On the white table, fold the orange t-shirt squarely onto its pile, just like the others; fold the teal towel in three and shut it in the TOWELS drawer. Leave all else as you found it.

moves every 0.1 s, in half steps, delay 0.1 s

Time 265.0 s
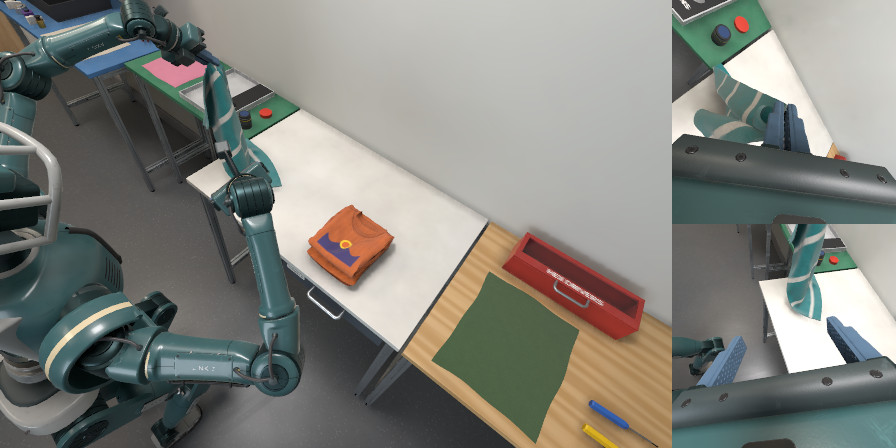C553 R456641382466560572572467562100e490659289 L429625478553567551581442491004e334616429

hold
hold
hold
hold
hold
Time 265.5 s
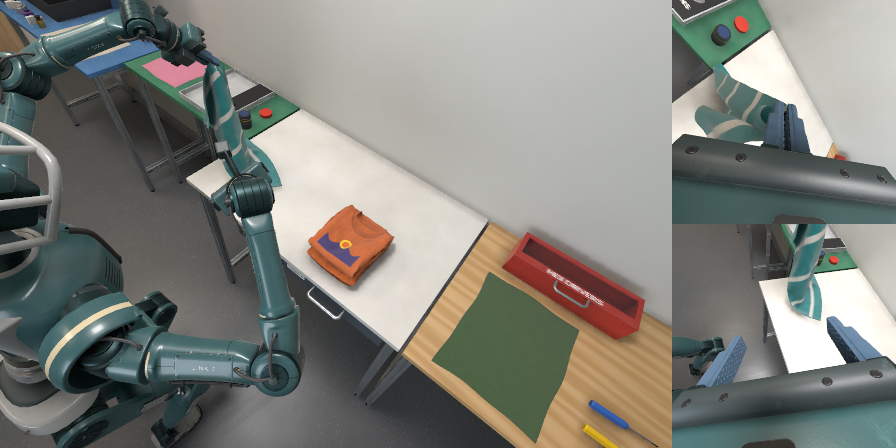C553 R456641382466560572572467562100e490659289 L429625478553567551581442491004e334616429

hold
hold
hold
hold
hold
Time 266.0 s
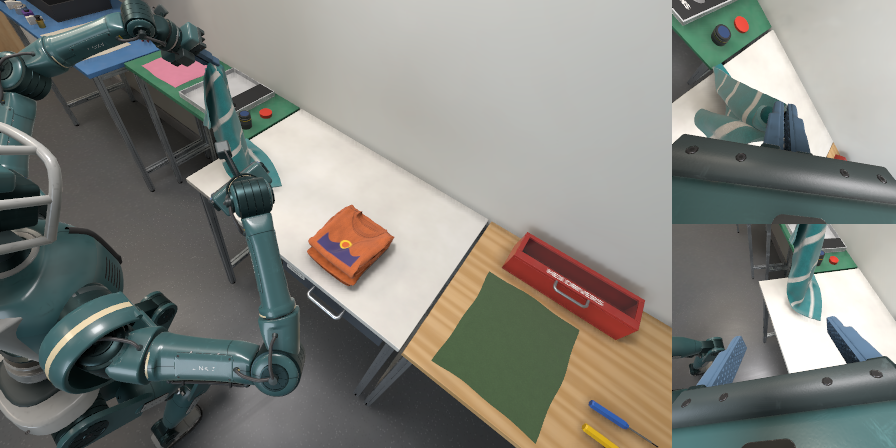C553 R456641382466560572572467562100e490659289 L429625478553567551581442491004e334616429

hold
hold
hold
hold
hold
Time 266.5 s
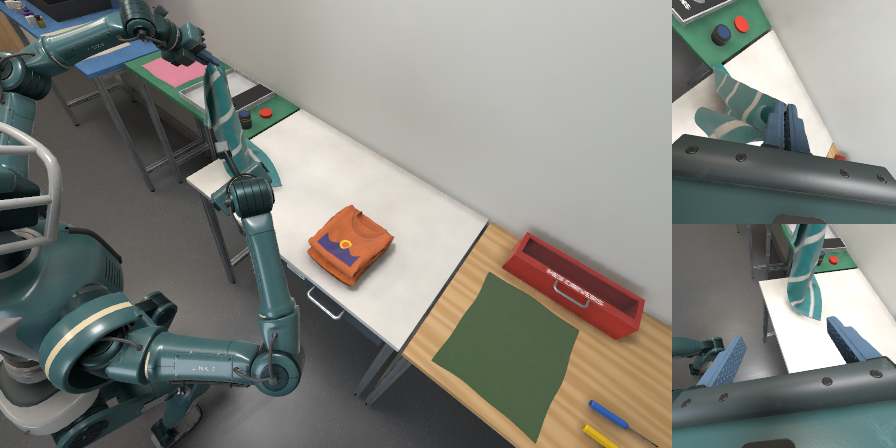C553 R456641382466560572572467562100e490659289 L429625478553567551581442491004e334616429

hold
hold
hold
R498502504500506500460 L502500498
R495504509500512502500 L506498497
R491508513502516502500 L510496495
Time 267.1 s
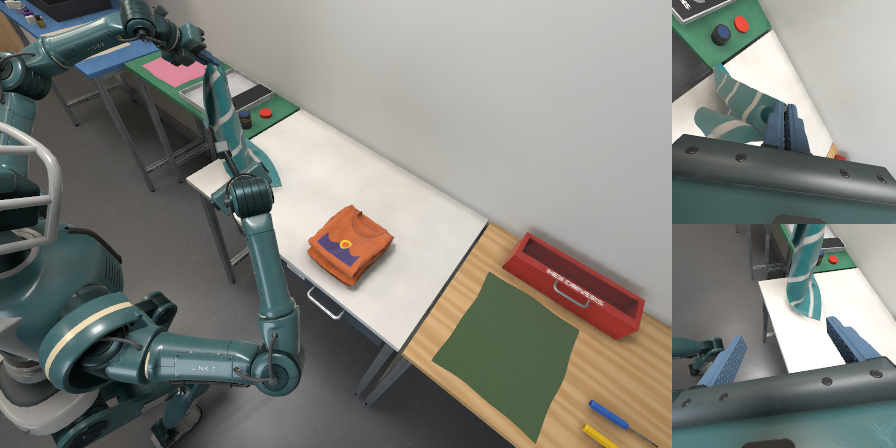C553 R456641382467560573573467560095e490659289 L429625478553567551581442491004e334616429

R492510517502520502500 L511498493
R490508519502524504500 L511498493
R488508521502524504500 L512496495498500498500
R490510521502522504500 L511496493
R490510519504522504500 L511498493
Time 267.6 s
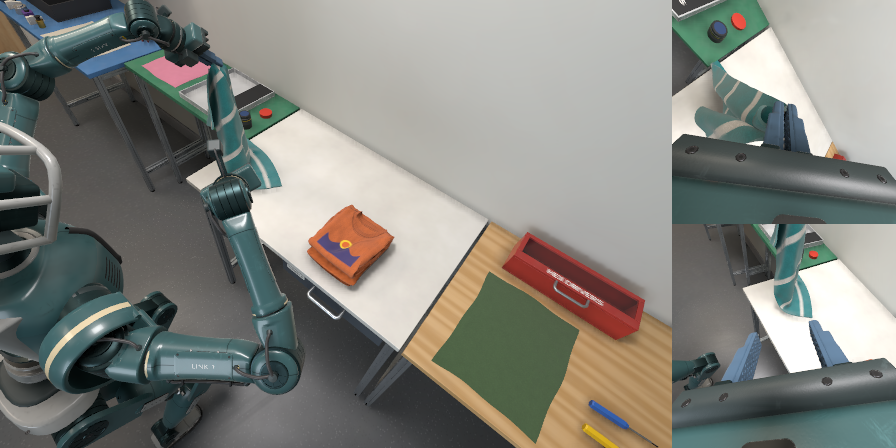C553 R454643387480558579584468544060e490657290 L432624477554568551581442491004e337616428

R490508519504522504500 L511498493
R488508521504522504500 L512496495
R488510521505520506500 L512496495
R490508521507520505500 L513498493498502498500
R490508521507520505500 L513496493
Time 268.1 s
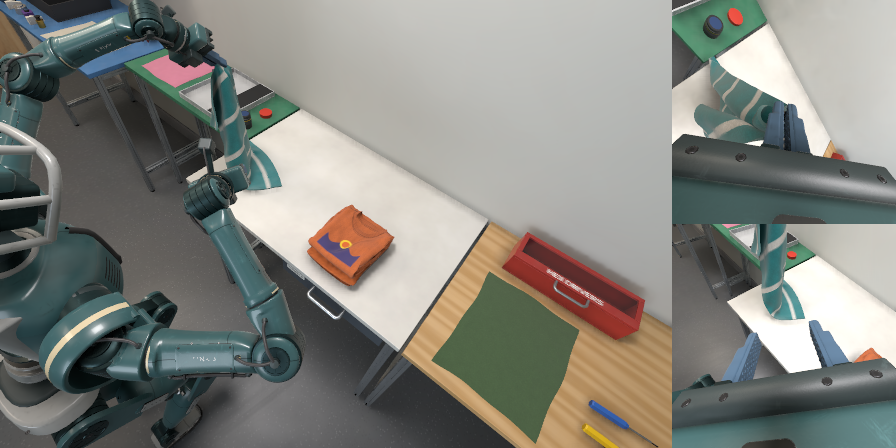C553 R451646393495555584592471525060e490656294 L435623475554568550581442492004e340615427

R488508523507522505500 L511496493
R488508523507520505500 L511496493
R488508523509520505500 L511496493
R488510521509520505500 L511496493
R486508523509518505500 L512496495
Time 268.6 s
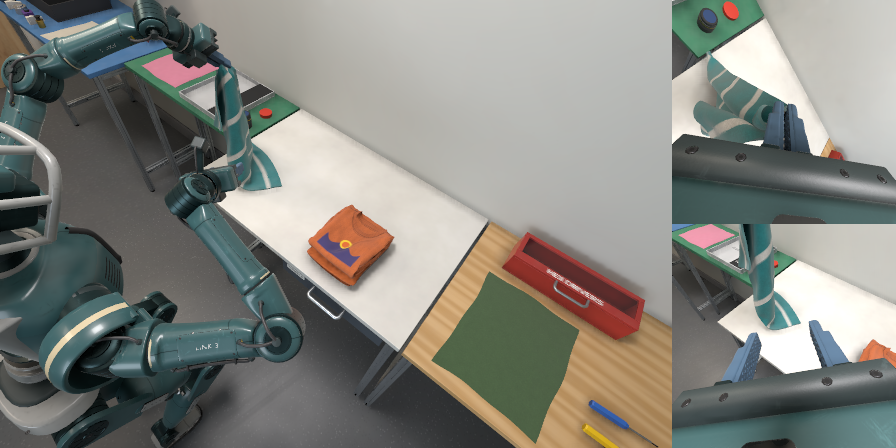C553 R448648399509549587597475504060e490654303 L439622473554568549581442491004e343615426

R488508523507518505500 L512496495
R488506523509518507500 L511498493498500498500
R486506523509518507500 L511498493
R486508525509518505500 L512496495
R488508525511518505500e486490542 L512496495
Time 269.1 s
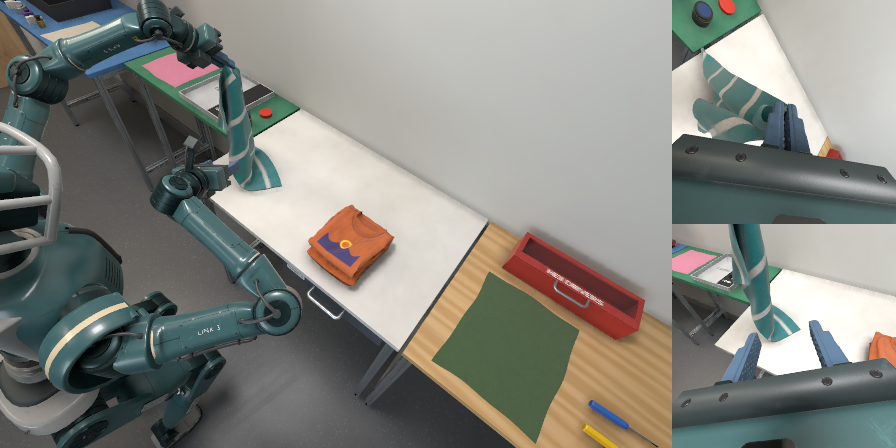C553 R444650405522543588597481486060e488653314 L442622471555568549580441492004e346615425

R486508525511518505500e486490542 L511498493
R486506525511518505500e483498548 L511498493
R486506525511516507500 L512496495
R486508525511516507500 L511496493498502498500
R487506527511516505500 L511496493
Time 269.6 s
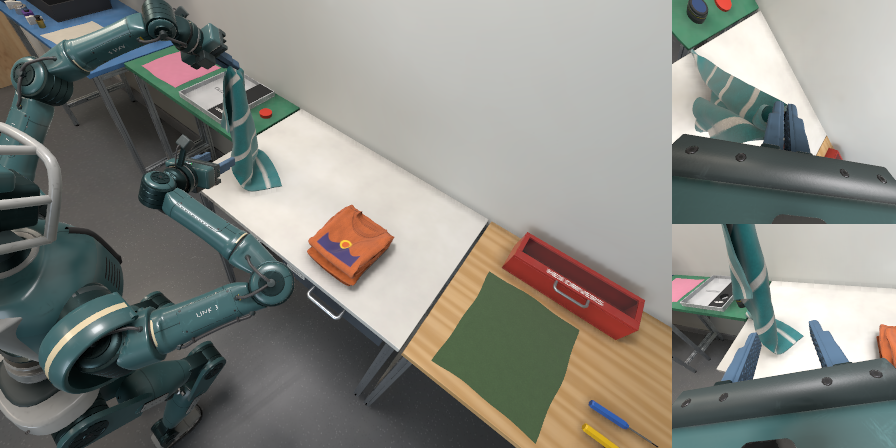C553 R440652413534536587594488468060e483652326 L445621470555568549581441492004e350615423

R485506528511516505500 L512498495
R485506528513516505500 L513498493
R485508528513514505500e475490537 L511496493
R487506527513514505500e473474531 L511496493
R485504528513514505500e471470531 L511496493
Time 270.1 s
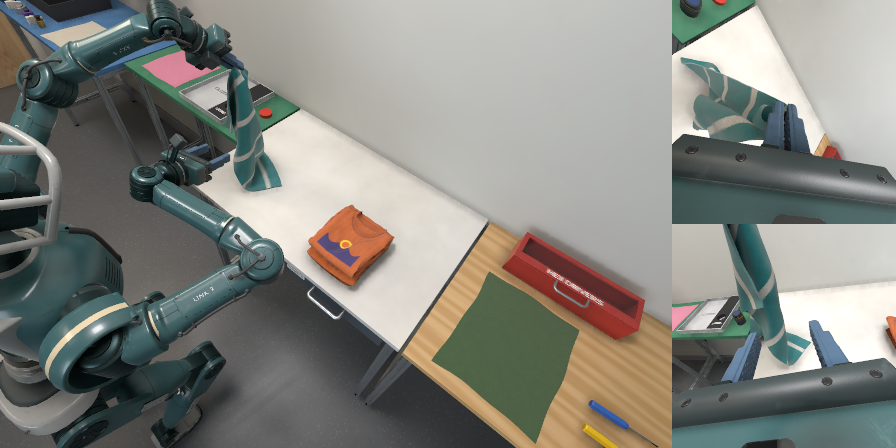C553 R437654420545529584588498453060e477652339 L448620468555568548580441492004e353615422

R485506528513514505500e469472531 L511496493
R488504523510510503500e472478525 L510496495498500498500
R492502517508508503500e480484518 L508498495
R495502509 L504498498
hold
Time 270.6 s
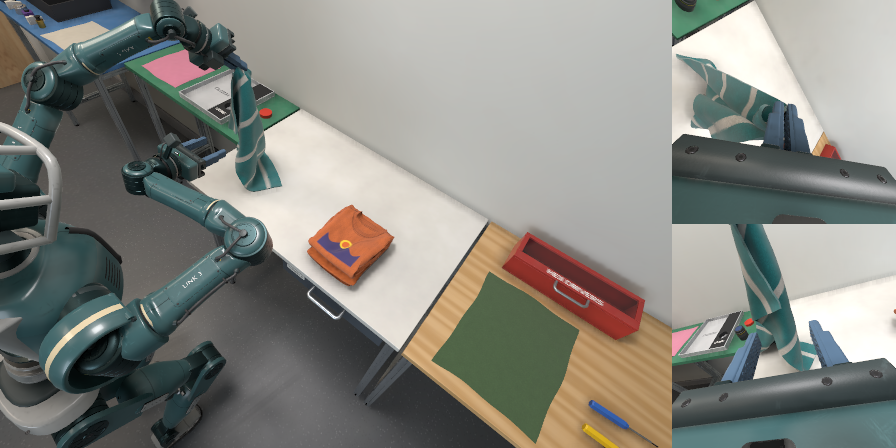C553 R433656427554522581582506443060e469646346 L451620466556569547580441492004e356615420

R500500500
hold
hold
hold
hold
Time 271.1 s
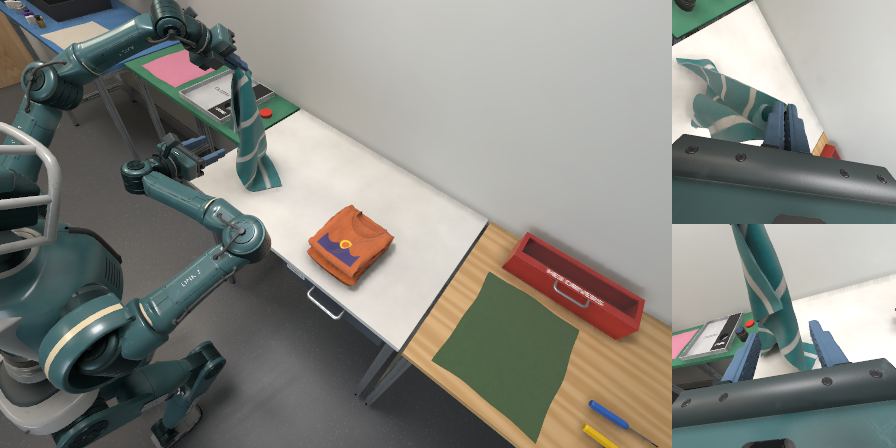C553 R433656427554522581582507443060e469645346 L451620466556569547580440492004e356615420

hold
hold
hold
hold
hold
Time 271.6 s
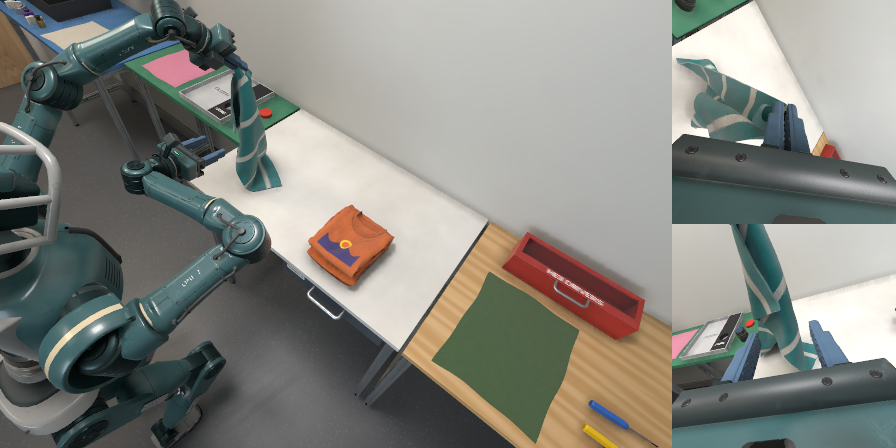C553 R433656427554522581582507443060e469645346 L451620466556569547580440492004e356615420

hold
hold
hold
hold
hold
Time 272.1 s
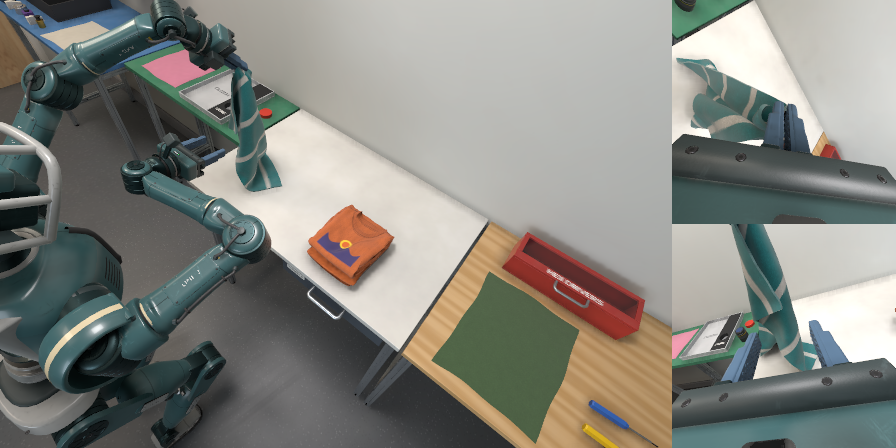C553 R433656427554522581582507443060e469645346 L451620466556569547580440492004e356615420

hold
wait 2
R508500499500492498480
R514500499500484498500
R520500498500478496500
R522498500499472494500
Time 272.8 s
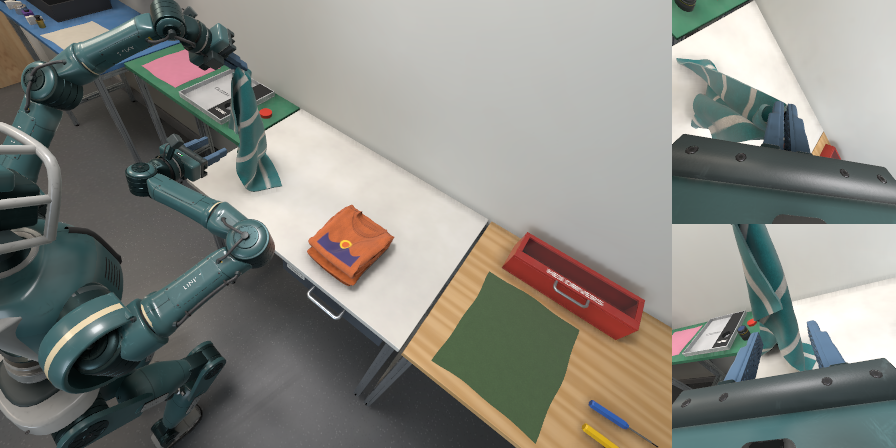C553 R434656427550522584585506448051e472646343 L451620466556569547580440492004e356615420

R524500502500470496500
R522500504500470496500
R519500506501472494500
R517500508504472496500
R515500513504472496500
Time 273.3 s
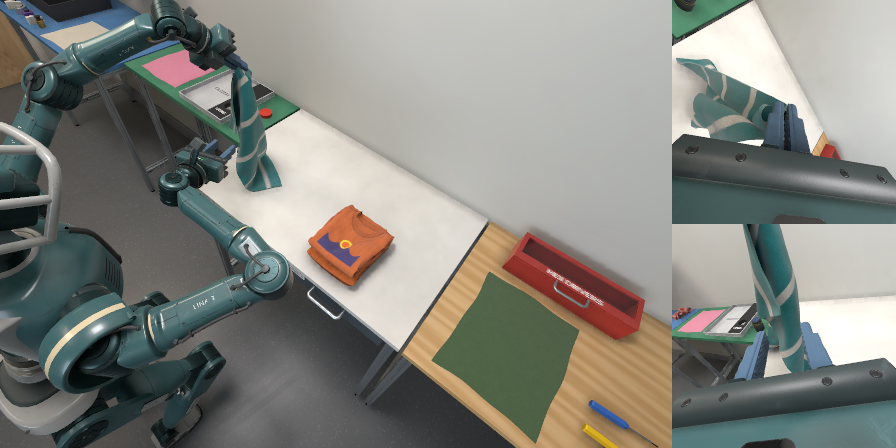C553 R440655428527520594596502472040e483650327 L451620466556569547580440492004e356615420

R513498515504474496500e516506460
R512500517504472498500
R510502519502470498500
R508502523502472500500
R506500525504474502500
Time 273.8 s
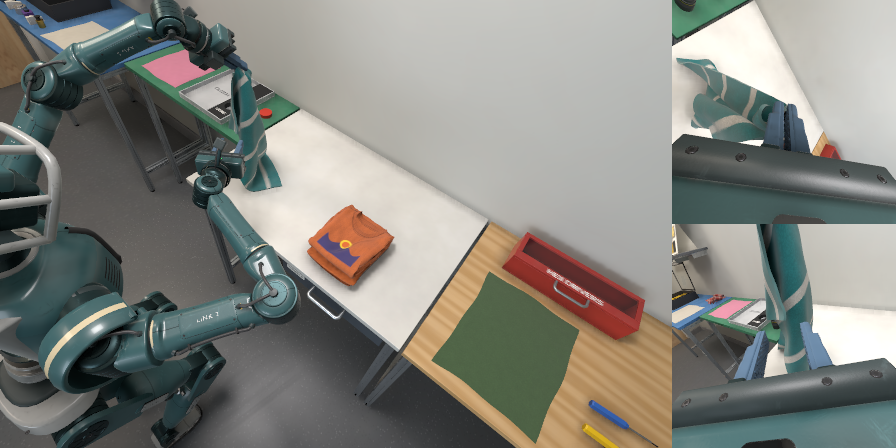C553 R444656432501516599600499499040e487653317 L451620466556569547580440492004e356615420

R503502526502476502500
R503502526502480500500
R499502528502486500500
R495502531500492500500
R493504531500494500500
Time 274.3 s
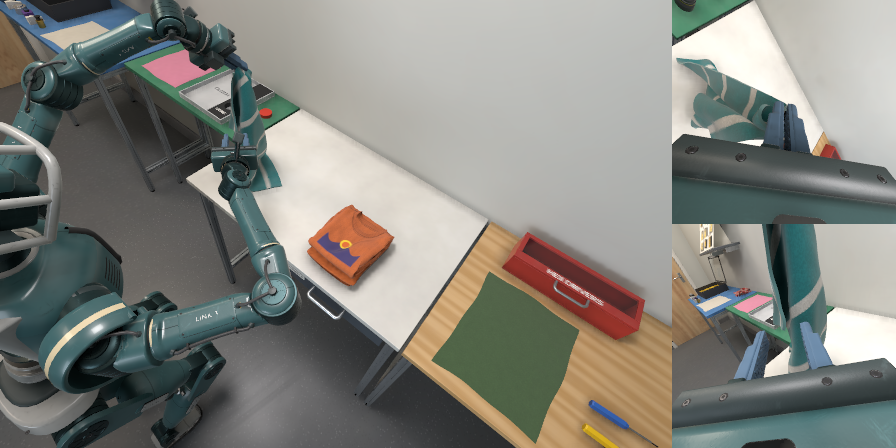C553 R445656440481514597598500519040e486652318 L451620466556569547580441492004e356615420

R491506531500494500500e488486525
R493504531
R493502529500498500500
R493504529500498500500
R495504527500498500500
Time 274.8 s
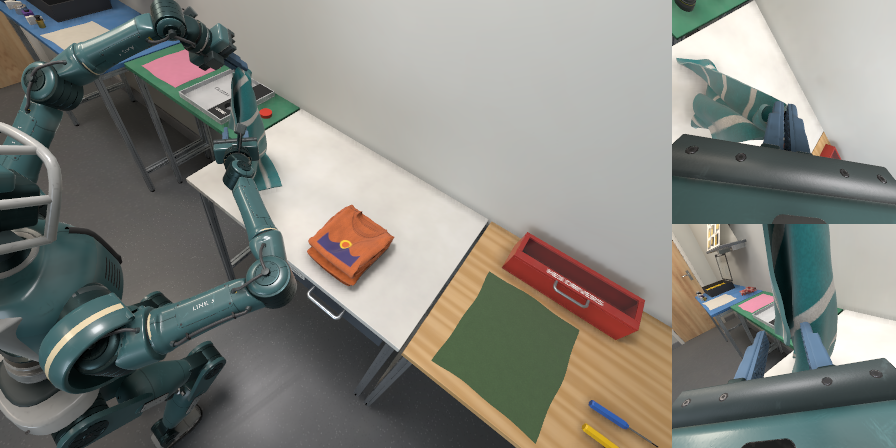C553 R443657448477514596597500523040e483649325 L451620466556569547580440492004e356615420

R494504521
R495502515
R499502508
hold
hold
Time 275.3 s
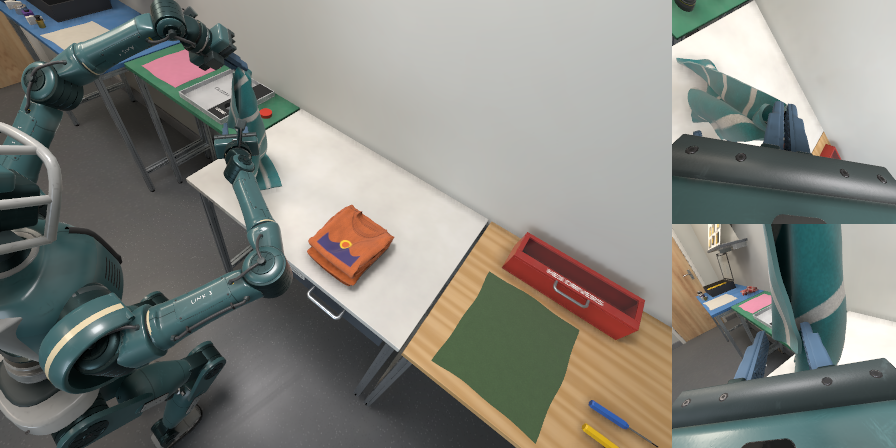C553 R441658453476514596597500524040e481649330 L451620466556569547580441492004e356615420

R500498500
hold
hold
hold
hold
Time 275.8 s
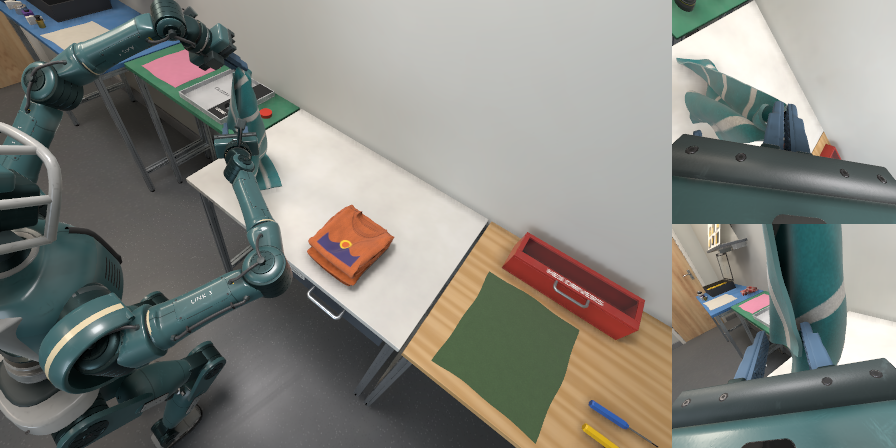C553 R441658453476514596597500524040e481649330 L451620466556569547580440492004e356615420

hold
hold
hold
hold
R500500500500500500486
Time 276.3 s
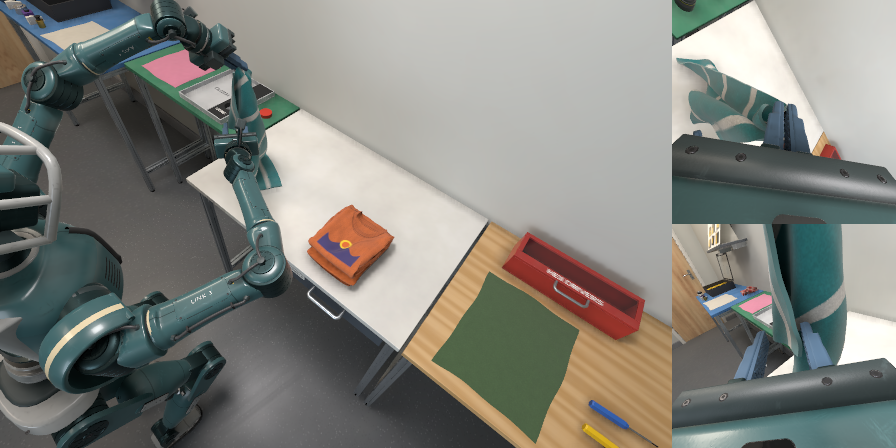C553 R441658453476514596597500524040e481649330 L451620466556569547580440492004e356615420

hold
hold
hold
R500500500500500500486
hold
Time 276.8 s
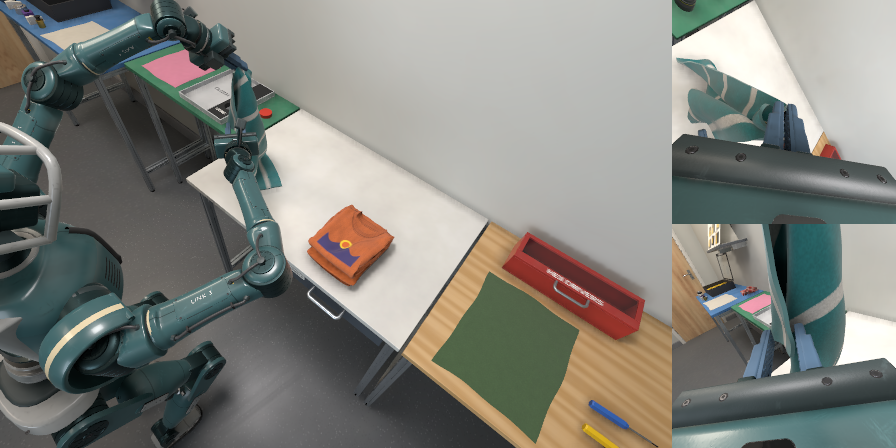C553 R441658453476514596597500524022e481649330 L451620466556569547580440492004e356615420

hold
hold
hold
hold
R500500500500500500488
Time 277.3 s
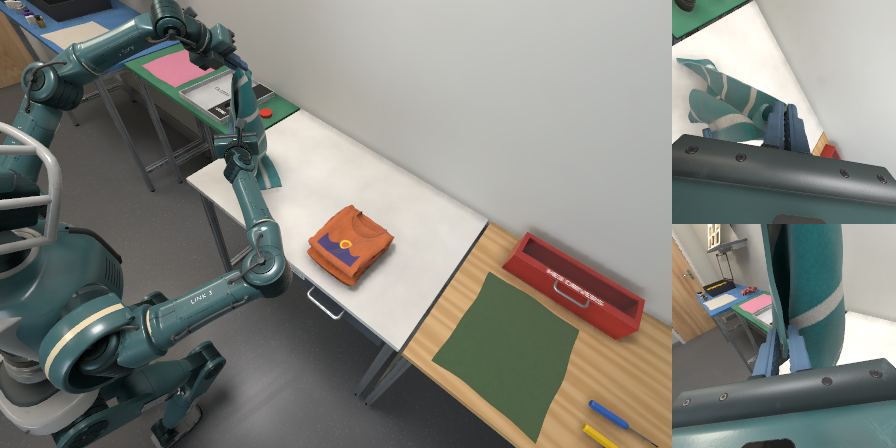C553 R441658453476514596597500524012e481649330 L451620466556569547580440492004e356615420

hold
hold
hold
hold
hold
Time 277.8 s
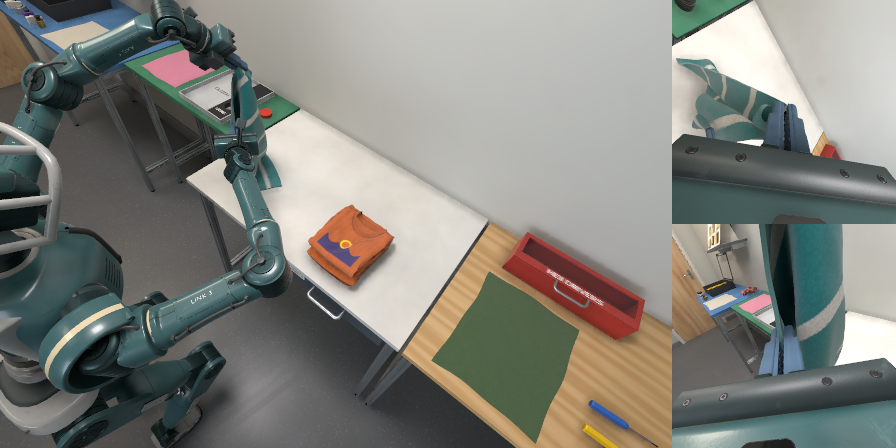C553 R441658453476514596597500524003e481649330 L451620466556569547580440492004e356615420

hold
hold
hold
hold
hold
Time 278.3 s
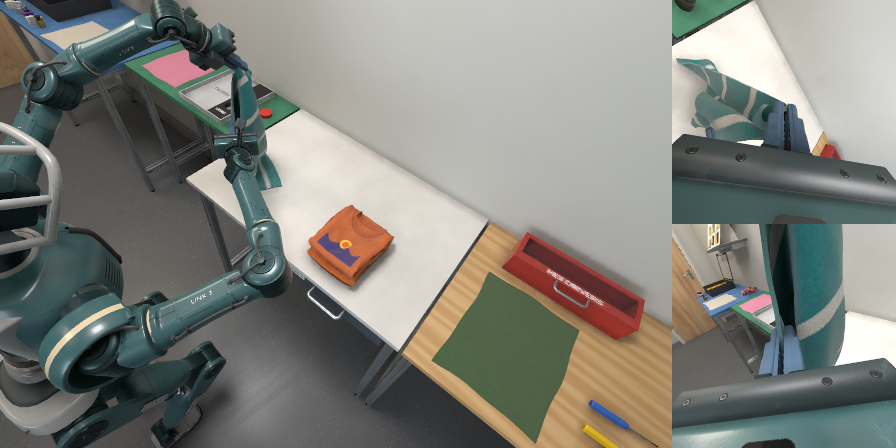C553 R441658453476514596597500524003e481649330 L451620466556569547580440492004e356615420

hold
hold
hold
hold
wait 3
Re502520504
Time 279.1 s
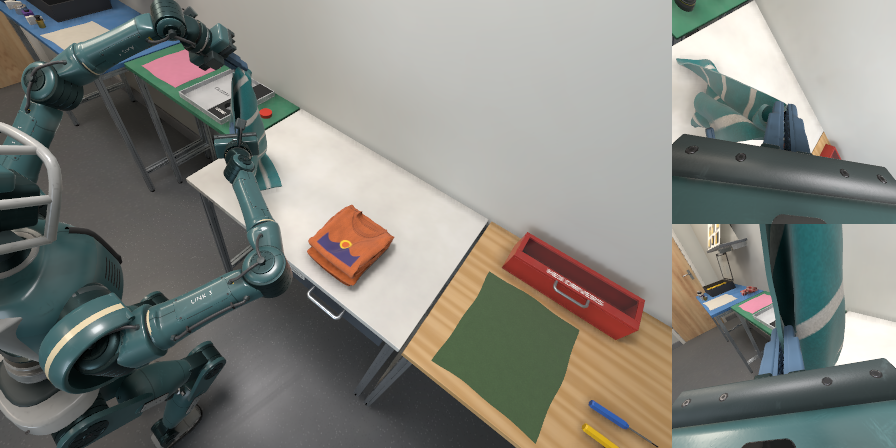C553 R441658453476514596597500524003e481649330 L451620466556569547580440492004e356615420

Re504532504
Re504538504
R500500500e504548504
Re502550504
R500502500e499552508
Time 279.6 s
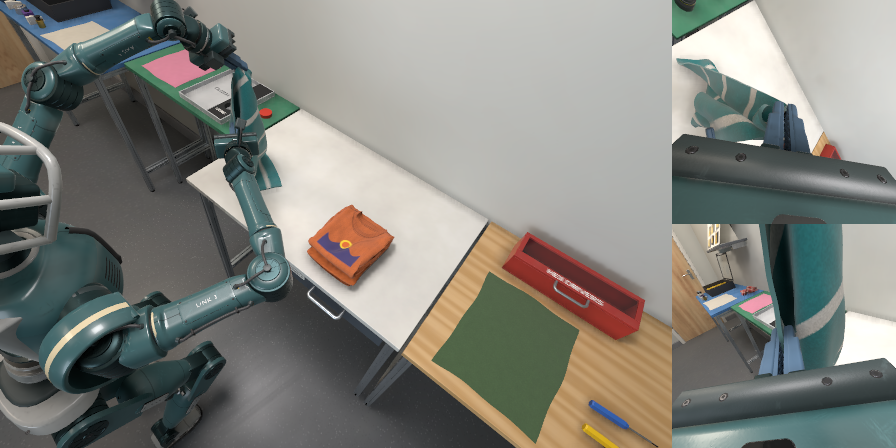C553 R441658453476514596597500524003e482657331 L451619466556569547580440492004e356615420

Re495556511
Re493560509
R502500500e489560511
R508500495500500496500e494538503 L500500500500498498500
R515502488499502492500e503510492 L502502496498498496500
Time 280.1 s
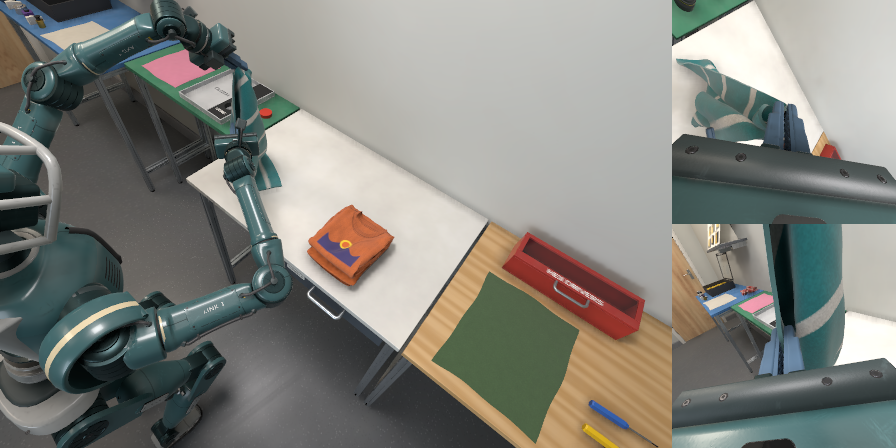C553 R441658453476514596597500524003e480672333 L451619466556569547580440492004e356615420

R522498482499504488500 L501498492495496494500
R526496477499504486500 L501498492493496493500
R528494475498502484500 L503500492491496493500
R530494475498502484500 L503502492491494493500
R530492477498504482500 L503502490491494495500
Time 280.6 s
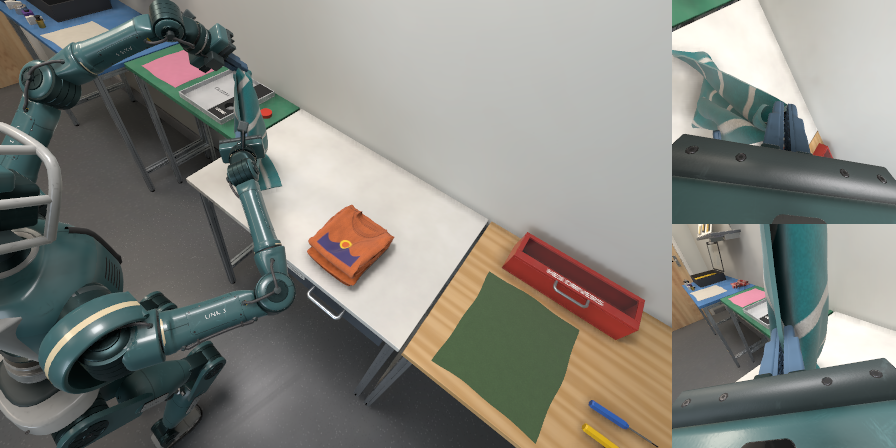C553 R447657449480517596597490522003e483672328 L451619465557568546577436498004e355614421

R530492477496504482500 L501500490493494495500
R528490479496502484500 L501500492493494493500
R528490479496502484500 L501500492491494493500
R526490479494502482500 L503500492491496493500
R526488479494504482500 L503500492491496493500
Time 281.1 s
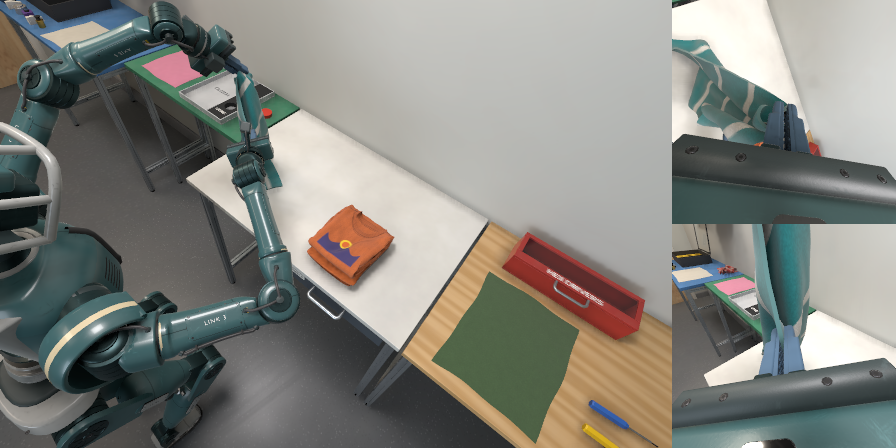C553 R455655442485523596595475520003e486667322 L452620462559568544573432507004e354614421

R526486481494504484500 L501500492491494493500
R526486481494502484500 L503500492491494495500
R524486482494500482500e504476483 L503500490493496495500
R525486484494502482500e504476482 L503502490493496493500
R523486484494502484500e503478486 L501500492491494493500
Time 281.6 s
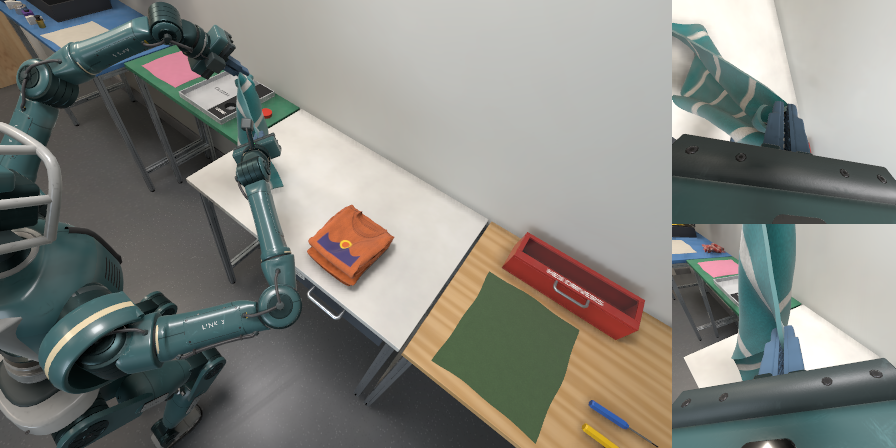C553 R463651437492529595590462520003e488661317 L453620460561568541569429515004e353614421

R523486484492502485500 L501500492491494495500
R523482486492502483500 L503500490491494495500
R521484486492502483500 L501500492491494493500
R521482486492500485500 L501500492491494493500
R521480486490500485500 L501500492491496495500
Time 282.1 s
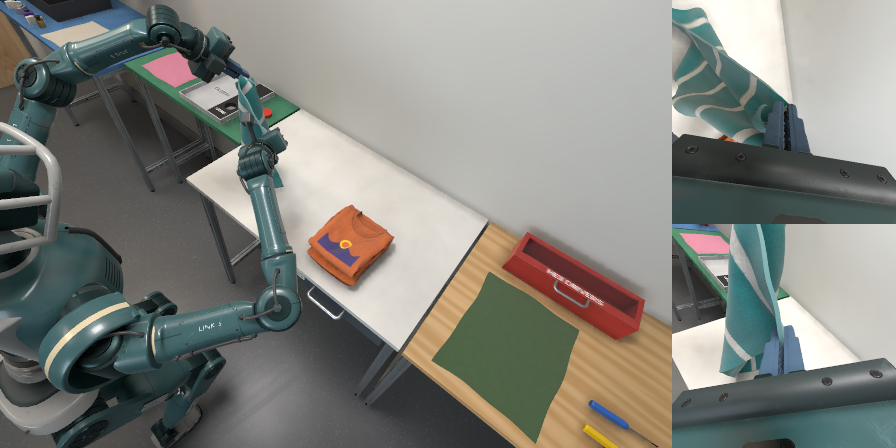C553 R469647433499536593584449521003e488655314 L453620457562567540564427524004e352614422

R521476488490500485500 L503500492493496495500
R521474488490500483500 L503500492491494493500
R519472488490500483500 L501500492491494493500
R519470488488500485500 L501500492491494495500
R519470490489500487500 L501502492491494495500
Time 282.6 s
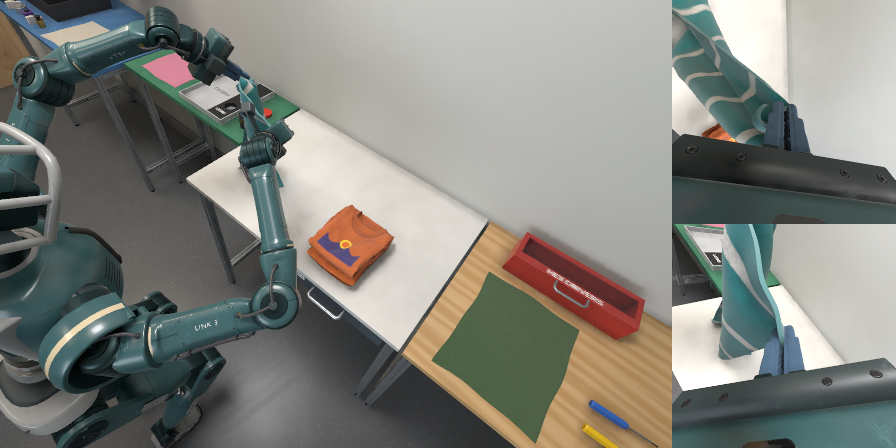C553 R475641429504544589575440526003e487649314 L454620455564567538558425532004e351614422

R519470490488500485500 L503502490491496495500
R517468490487500485500 L503500490491496495500
R517466492487500485500 L503500492491494493500
R519466492487500485500 L503500492491494493500
R517464492487498485500 L501500492491494495500
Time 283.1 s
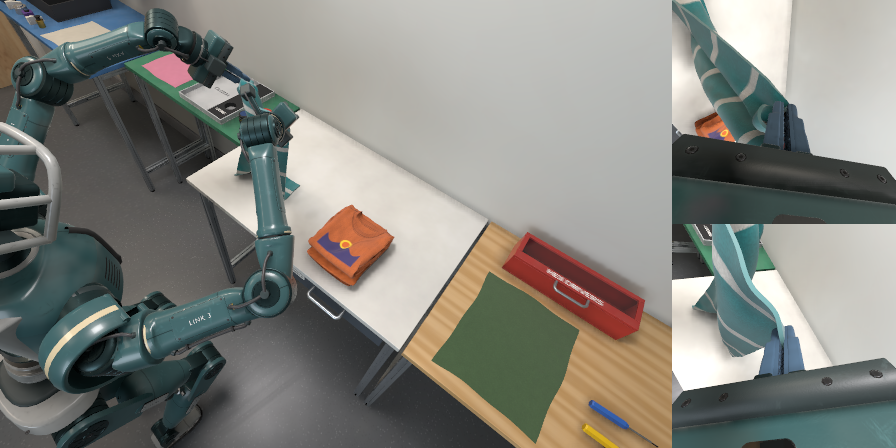C553 R480632427511554584567434534003e484641317 L455620453566566536553425541004e350614423

R517462492485498485500 L501500492491496495500
R518464494485500485500 L501500492491496495500
R512470497487500489500 L501502494493496495500
R508476497491498493500 L501500494496496496500
R506486497495498494500
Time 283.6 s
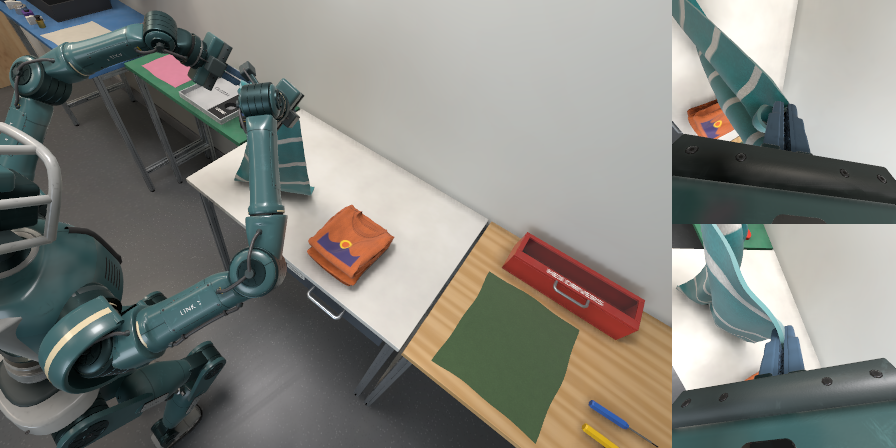C553 R485622425517563576558431544003e478632322 L455621450568565534547426548004e349614423

hold
L500500500
hold
hold
hold
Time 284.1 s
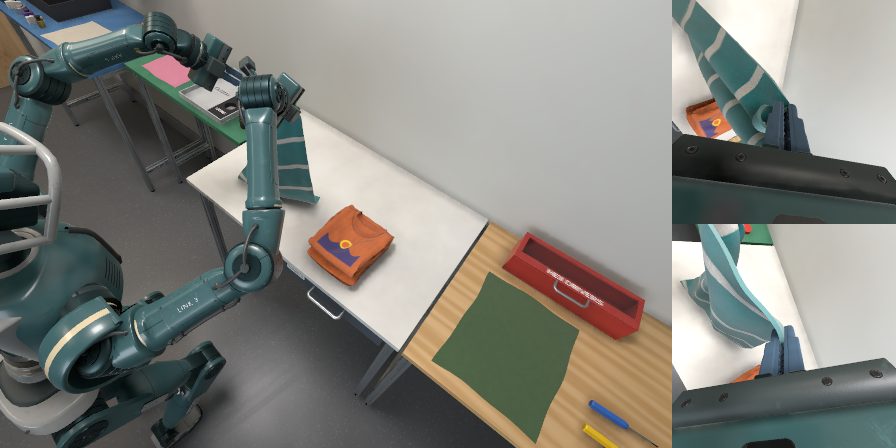C553 R485621425518564575556431545003e477630323 L455621450568565534547426549004e349613423

hold
hold
hold
hold
hold
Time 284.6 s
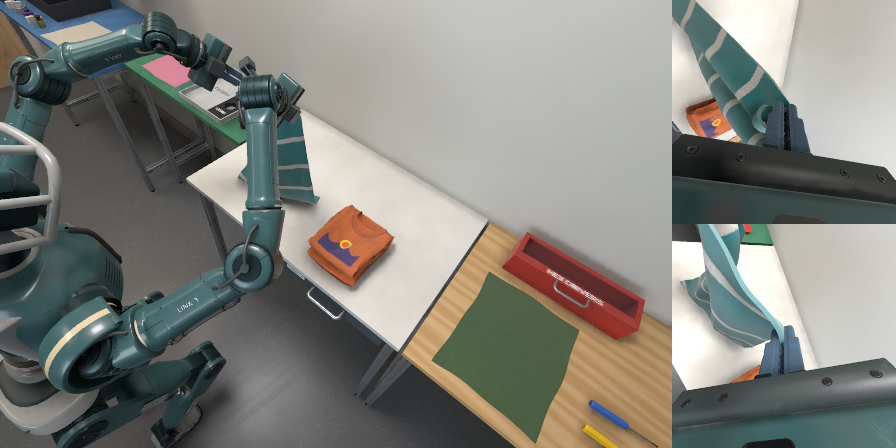C553 R485621425518564575556431545003e477630323 L455621450568565534547426549004e349613423

hold
hold
hold
hold
hold
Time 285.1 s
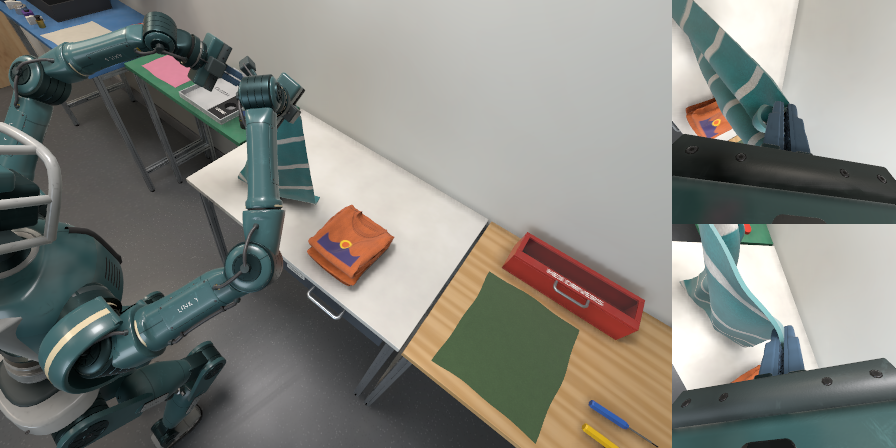C553 R485621425518564575556431545003e477630323 L455621450568565534546426549004e349613423

hold
hold
hold
hold
hold
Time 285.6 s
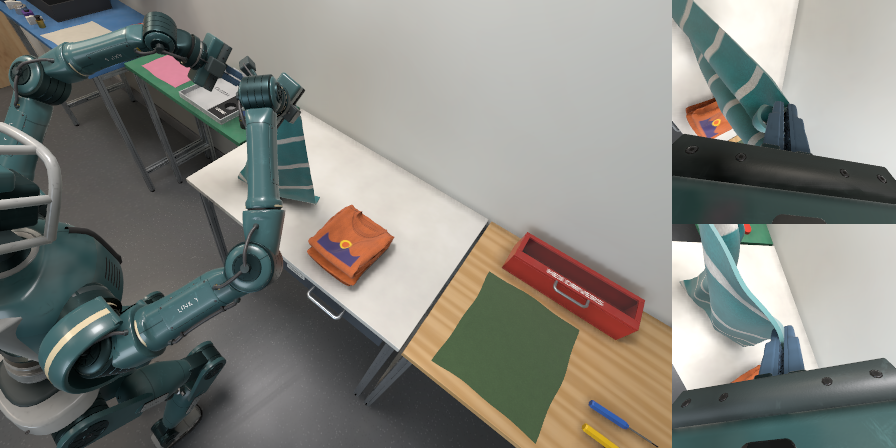C553 R485621425518564575556431545003e477630323 L455621450568565534546426549004e349613423

hold
hold
hold
hold
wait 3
L498500502498498498509
